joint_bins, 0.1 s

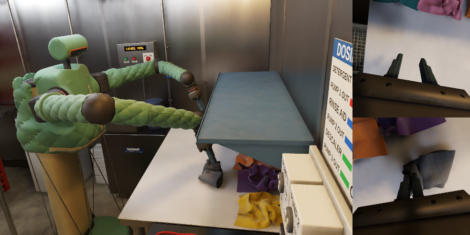R joints 103 32 -118 98 -105 64 -104, 881 -129 967, 37 -10 -93, -9 -99 7, 7. L joints 95 69 -95 122 70 -74 56, 733 360 1069, 42 -1 -91, 0 -100 0, 40. Torso joints 708. Base. Camera 1105 -1336 1646, -29 89 -34, 96 28 -8

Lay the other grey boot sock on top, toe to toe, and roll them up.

128 133 129 130 128 124 124 17 128 128 128 128 128 128 128 94 128 128 128 128
